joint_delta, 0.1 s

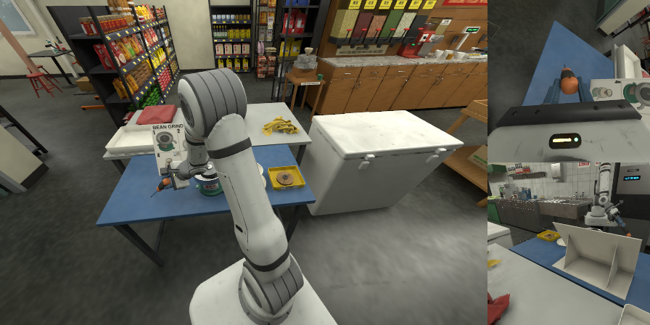R joints -6 26 126 107 35 -10, 583 180 984, 48 61 -64, 83 -6 56, 32. Torso joints 521. Camera -4 110 1558, 64 -35 -68, -48 -88 0

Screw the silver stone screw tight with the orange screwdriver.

R503473488424473406491
